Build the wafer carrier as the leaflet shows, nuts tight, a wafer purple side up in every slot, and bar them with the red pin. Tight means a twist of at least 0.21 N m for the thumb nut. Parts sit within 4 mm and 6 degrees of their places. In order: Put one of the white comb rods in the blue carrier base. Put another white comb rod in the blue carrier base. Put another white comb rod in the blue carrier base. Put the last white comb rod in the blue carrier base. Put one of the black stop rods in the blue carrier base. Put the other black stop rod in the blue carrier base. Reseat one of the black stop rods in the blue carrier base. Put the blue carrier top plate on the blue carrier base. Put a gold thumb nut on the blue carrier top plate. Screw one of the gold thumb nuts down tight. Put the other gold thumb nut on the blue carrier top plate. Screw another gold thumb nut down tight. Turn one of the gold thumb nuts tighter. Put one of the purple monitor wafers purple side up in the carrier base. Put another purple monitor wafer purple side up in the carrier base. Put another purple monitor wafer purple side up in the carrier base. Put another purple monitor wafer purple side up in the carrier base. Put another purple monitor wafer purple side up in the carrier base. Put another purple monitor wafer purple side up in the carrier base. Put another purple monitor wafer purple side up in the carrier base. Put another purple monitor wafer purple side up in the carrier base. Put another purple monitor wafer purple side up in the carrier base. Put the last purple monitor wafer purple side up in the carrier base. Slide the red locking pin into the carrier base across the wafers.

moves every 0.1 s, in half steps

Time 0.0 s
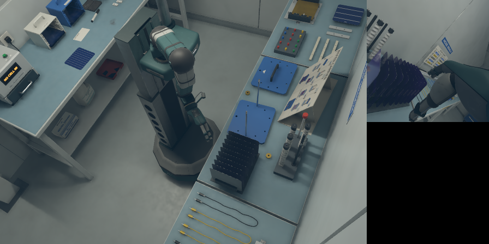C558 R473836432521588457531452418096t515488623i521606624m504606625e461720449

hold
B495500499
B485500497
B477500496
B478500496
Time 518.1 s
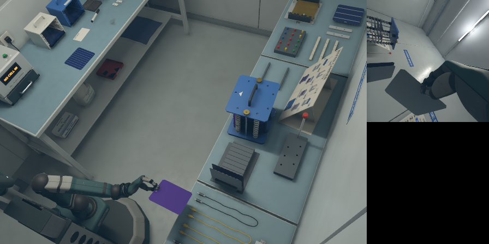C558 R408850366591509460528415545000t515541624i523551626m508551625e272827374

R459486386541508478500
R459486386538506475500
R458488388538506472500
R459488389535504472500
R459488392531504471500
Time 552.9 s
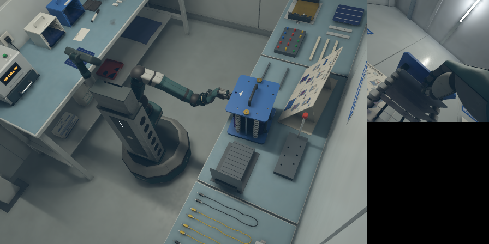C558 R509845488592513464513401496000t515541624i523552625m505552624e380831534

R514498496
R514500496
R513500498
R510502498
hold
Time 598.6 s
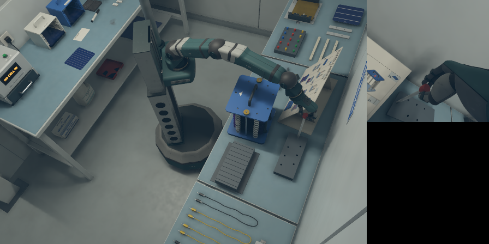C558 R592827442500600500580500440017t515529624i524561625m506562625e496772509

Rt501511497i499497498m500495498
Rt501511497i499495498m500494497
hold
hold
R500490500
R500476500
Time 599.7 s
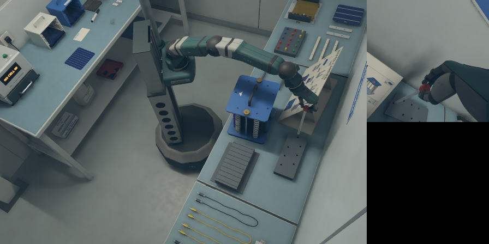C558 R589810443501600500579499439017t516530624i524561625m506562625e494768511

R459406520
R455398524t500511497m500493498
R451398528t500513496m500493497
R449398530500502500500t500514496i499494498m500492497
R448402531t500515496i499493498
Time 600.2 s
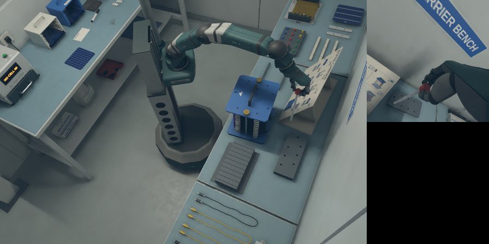C558 R577784449501600499579499438016t516530624i524561625m507562625e485753517

R447404536m499491497
R443406540
R439410542
R433416545
R429422547501502501500
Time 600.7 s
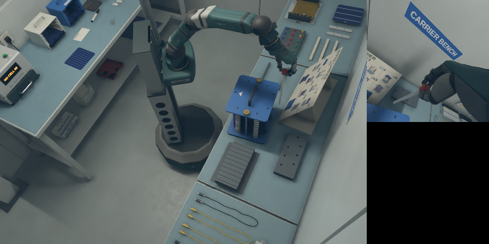C558 R562761460501600499578499438016t515530624i524560625m506561626e472740526

R424430550
R421442550
R421456550501502501500
R425472546
R427484540501502501500
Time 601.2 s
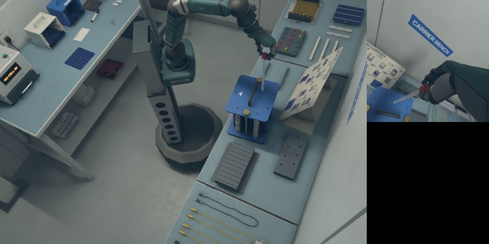C558 R542749473501600500577499436016t515530624i524560625m506561626e455730540

R433496534501502501500
R434504532500504500500
R428516533500504500500
R421526535501506501500
R421538529501508501500
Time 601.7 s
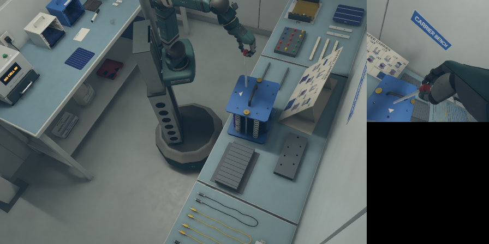C558 R525752481501600500575499434016t515530624i524560625m506561626e437727554

R429546523501508501500
R450546514
R471540509
R487532502
R496524499500502500500
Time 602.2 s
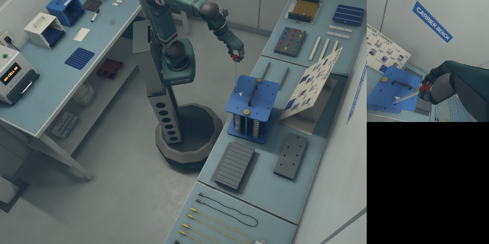C558 R514763486500600500572500431016t515530624i524560625m506561626e428728563

R499512499
R499504499500500500500
hold
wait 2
R500500497
R498500496500502500500
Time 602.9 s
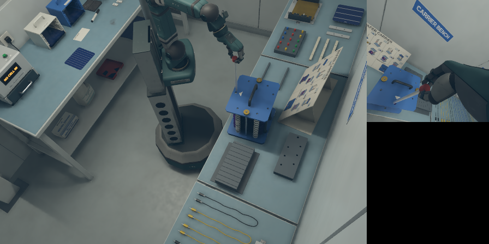C558 R514764485500600500572500431016t515530624i524560625m506561626e428728563

R495500493
R495498493500502500500
R495498493500502500500
R497500495
R498500496
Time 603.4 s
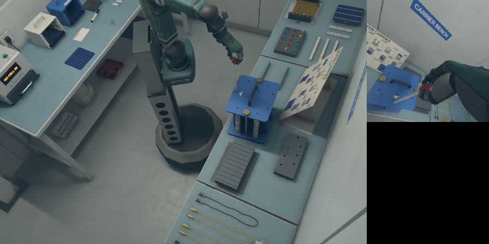C558 R513764484500600500571500429016t515530624i524560625m506561626e428728563

hold
hold
hold
Ri499495498m500491495
R499502499
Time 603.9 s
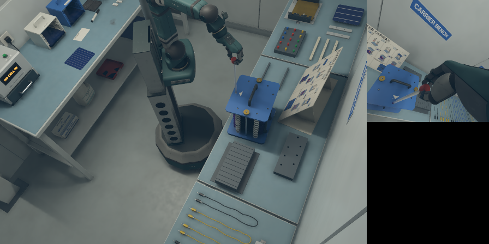C558 R513764483500600500571500429016t515530624i524560625m506561625e428728563

R499504499
R500506500
R499506501
R499504501
R500504500
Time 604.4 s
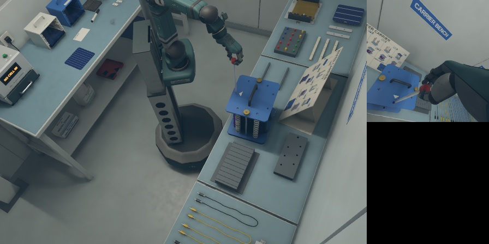C558 R513765484500600500571499429016t515530624i524560625m507561625e428728564

R501508499
hold
R500500500500500500500
hold
hold
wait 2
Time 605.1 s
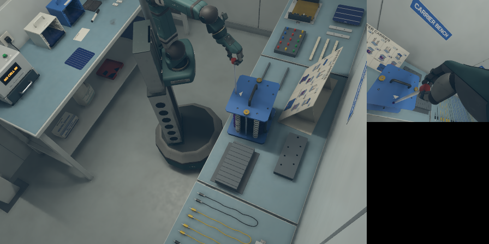C558 R513765484501600499571499429016t515530624i524560625m507561625e428728564

hold
R500498500
hold
R500496503
R500496506
R501498508
R499500510500498500500
R499500507
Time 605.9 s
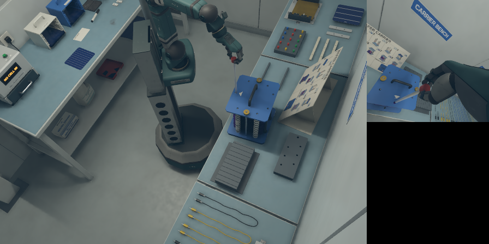C558 R513765485501600500571499430016t515530624i524560625m507561625e427728564

R500498506
hold
hold
R500500500
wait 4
R499500501
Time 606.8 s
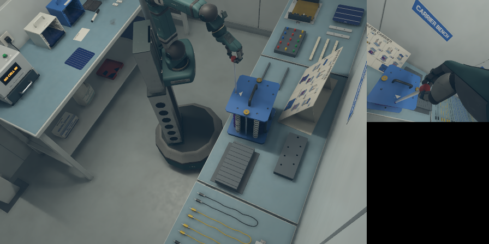C558 R513765486501600500571499430016t515530624i524560625m507561625e426728564

hold
R497502503
hold
R499502501
R500502500
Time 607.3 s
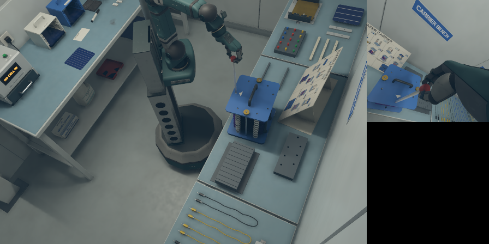C558 R512765486501600500571499430016t515530624i524560625m507561625e426728565

R500504500
R500506500
R500506500
R500508500
R500508500
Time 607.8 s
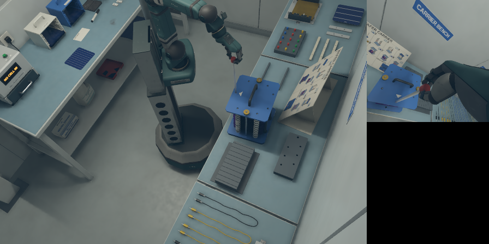C558 R512767486501600500571499430016t515530624i524560625m507561625e426728565

R500506500
hold
hold
hold
R501506499501498501500t500516495i499495499m499492497
R505514497502498504500
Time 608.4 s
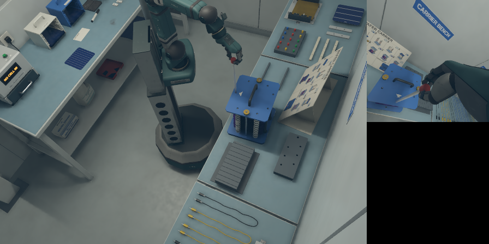C558 R512768486500600500572500430016t515530624i524561625m506561625e426728565

R510526495502496504500
R511536494502496504500
R505548497
R503558500
R500566500
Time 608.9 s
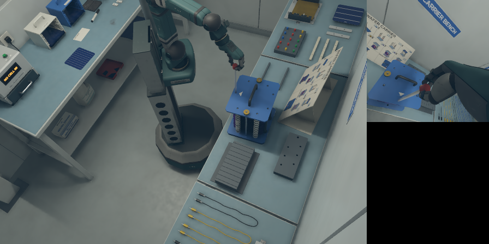C558 R514778485498600501573502432016t515530624i524561625m506562625e428728563

R500568500
R500568500
R500566500
R497566500
R499568499
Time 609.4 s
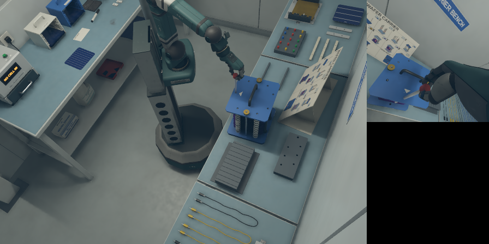C558 R514796485498600501573502432016t515530624i524561625m506562625e429728562

R500568500
R500568500
R499568501
R497566500
R500560500
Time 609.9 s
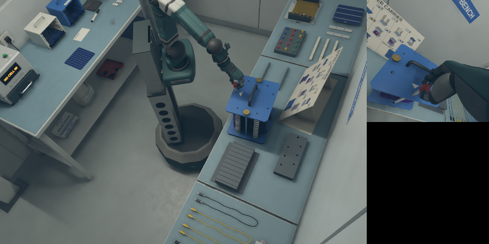C558 R514813485498600501573502432016t515530624i524561625m506562625e432727559

R500554500
R500538500
R499522499
R499508499
hold
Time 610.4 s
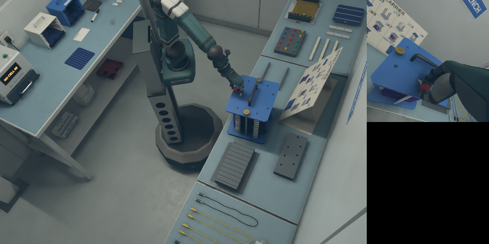C558 R514822485498600501573502432016t515530624i524561625m506562625e436727556

hold
R500500500
hold
hold
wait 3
R499500499
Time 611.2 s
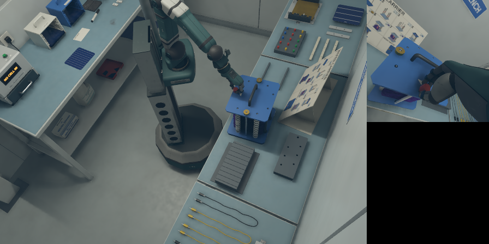C558 R514822485498600501573502432016t515530624i524561625m506562625e436727556

hold
hold
hold
hold
R499500501
hold
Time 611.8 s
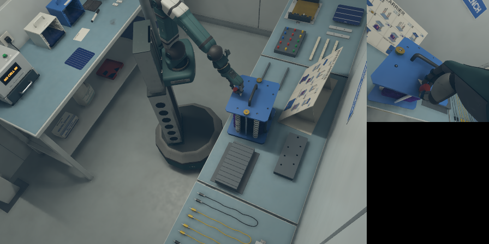C558 R514822485498600501573502432016t515530624i524561625m506562625e436727556

R500502500499500499500
R500502500
R500502500499498499500
Rt499515495i499494498
R499500501499500499500
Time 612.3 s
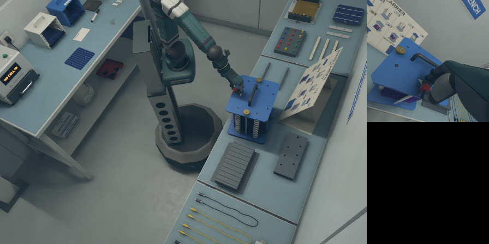C558 R514823485498600500573501432016t515531624i524561625m506562625e435727556

R499500501499500499500
hold
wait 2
R500500500
hold
hold
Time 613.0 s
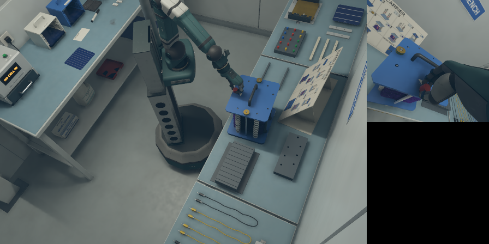C558 R514823485499600499573500432016t514531624i524561625m506562625e435727556

R500500500
R501502499
hold
R501504499
R500504500
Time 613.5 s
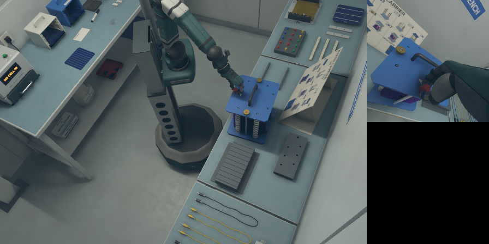C558 R514824485499600499573500432016t514531624i524561625m506562625e436727556

R500506500
R500508500
R500510500t501515495m500491496
R500500500
hold
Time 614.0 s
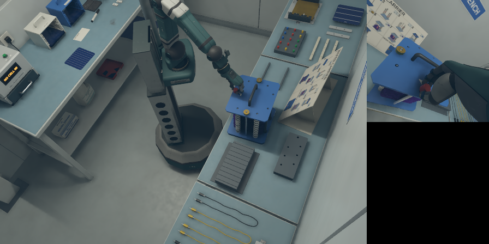C558 R514824485499600499574500432016t514530624i524560625m506562625e436727555

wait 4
R500500500
R499498501
hold
R500498500499498499500
R501498501t502515496m500491497
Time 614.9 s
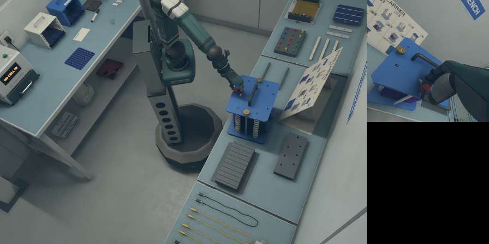C558 R514823485499600499574500432016t514530624i524560625m506562625e435727556

R500498503
R499498501499500499500
hold
R500500500t501510497i499496499m500493497
hold
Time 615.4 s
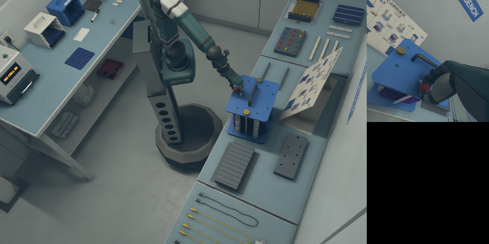C558 R514823486500600498574498433016t515530624i524561625m507562625e435727556

hold
R500500500499496501500
R501500501496492504500
R501500501493486507500
R501500501492480512500
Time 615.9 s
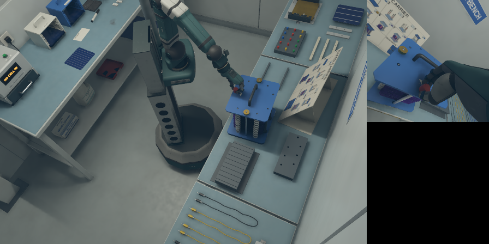C558 R514823486497600495578499437017t516530624i524561625m507562625e435727556

R501500501491476513500
R503500503489476512500
R500500503489476512500
R500502503491476513500
R501502501491478513500
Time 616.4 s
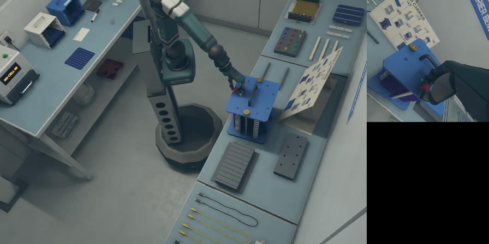C558 R514823486488598485589504455017t516530624i524561625m507562625e436727555

R501502501491478510500t500512497i499495498
R499500501492482509500t500514496i499494498m499492497
R499500501495488506500t500515496m499491497
Ri498493498
Rm500491496
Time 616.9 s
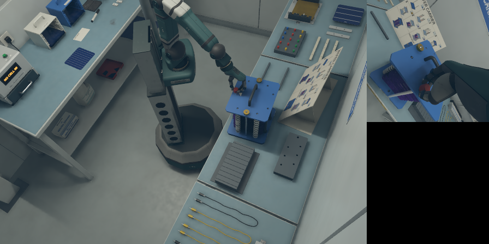C558 R514823486484596477594508467016t516530624i524561625m506562626e436727555

hold
hold
R497500497500502500500
R497500497501504499500
R497500497503508497500
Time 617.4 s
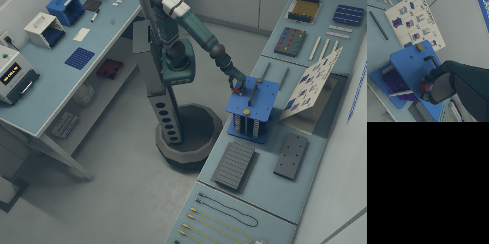C558 R514823486484596478594507466016t516530624i523561625m507562626e436727555

R497500497504510496500
R496500496502512494500
R496500496504512493500t499515495
R496498496504512493500
R498498496504510496500
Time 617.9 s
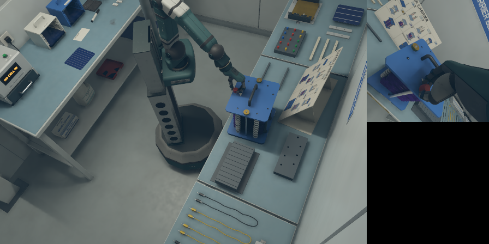C558 R514823486488598483590503457016t516530624i523561625m507562626e436727556

R497500497503508497500
R497500497503506497500t499512496i499495498m500492496
Rt498510497i499496499m500493497
Rt499511497i499495499m499492497
Rt499510497i499496499m499493497
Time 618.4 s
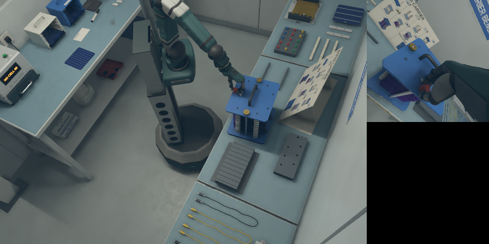C558 R514823486489598485588502453017t515530624i523561625m507562626e436727556

hold
Rt499512497i499495499m500492497
Rt499513496m500491496
Rt499515496i499494498
hold
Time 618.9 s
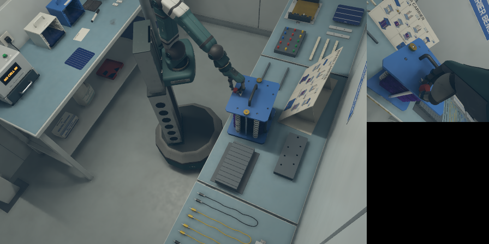C558 R514823486489598485588502453016t515530624i523561625m507562626e435727556

Rm499490496
R499498499499500499500t499512496i499495498m499491496
Rt499510497i500496499m500492496
R499500499
R500502497m500493497
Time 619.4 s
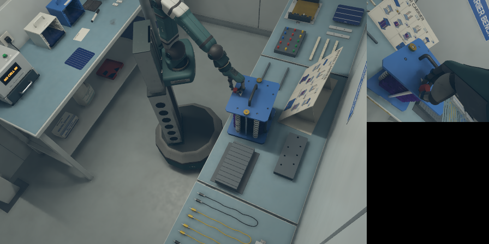C558 R514823486490598484588501453016t515530624i524561625m507562625e435727556

R499504499
R499506499
R500506500m499492497
R500500500t500513497i499495499
Rt500514496m500491496
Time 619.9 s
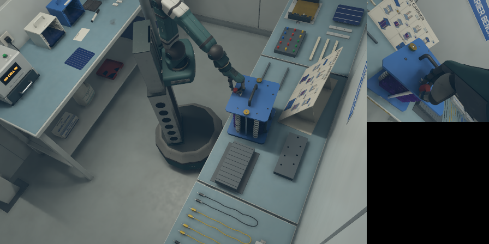C558 R514824486490598484588502453016t515530624i524560625m506562626e435727556

Ri498495498
Rt501514496
hold
hold
R499500499t501513496i499495499m499491496
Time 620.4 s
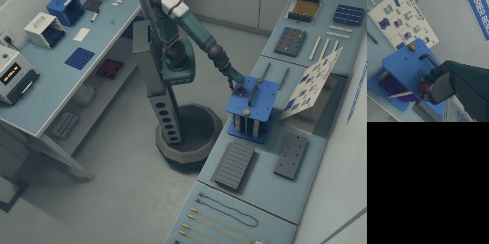C558 R514824486490598484588502453016t515530624i523561625m507562625e435727556

Rt500510497i500497499m499492496
R499498499
Ri499496499
R500498500m500492497
R500498500500500497500
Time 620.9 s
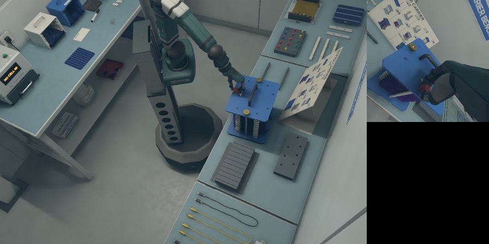C558 R514823486490598484588501453017t515530624i523561625m507562625e435727556

hold
R500500500499500499500
hold
hold
hold
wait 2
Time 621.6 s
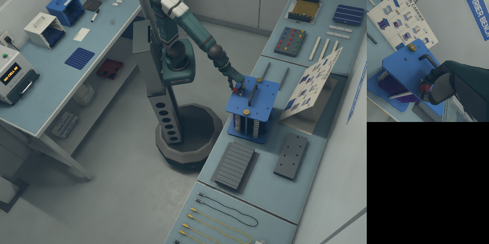C558 R514823486491598484588500453017t515530624i523561625m507562625e435727556

R500500500501502499500
hold
R500500500501502499500
R500500497501504499500
hold
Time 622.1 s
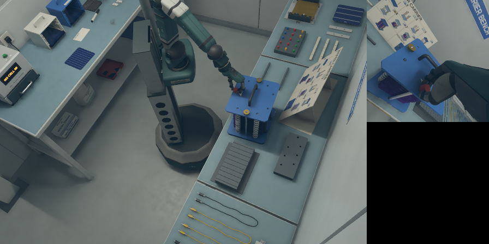C558 R514823486492599485587500451017t515530624i523561625m507562625e435727556

R500498500501502499500t501510497
R500498500
hold
hold
hold
R500500500
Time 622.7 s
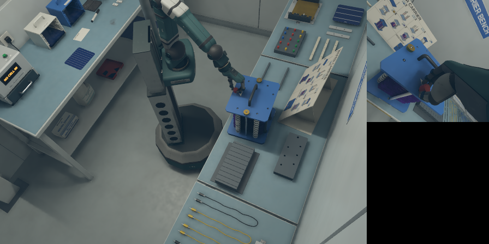C558 R514823486492599485587500450017t515529624i523561625m507561625e435727556

hold
hold
R500500500501502499500
R500500500503504500500
R499500499504506498500
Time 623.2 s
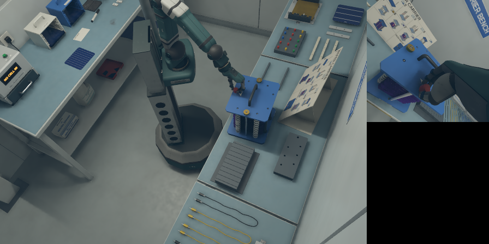C558 R514823486492599486586500449017t515529624i523561625m507561625e435727556

R499500499505508497500
R499500499504510496500
R500498497504510496500
R500498497507510495500
R500500500507510495500
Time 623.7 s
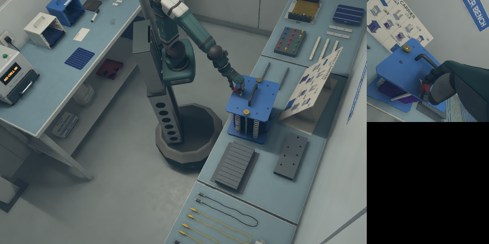C558 R514823485495599491582499443017t515529624i523561625m507561625e435727556

R500500500505510497500
R499500499504510496500
R499500499503508497500
R500500500503504497500
hold
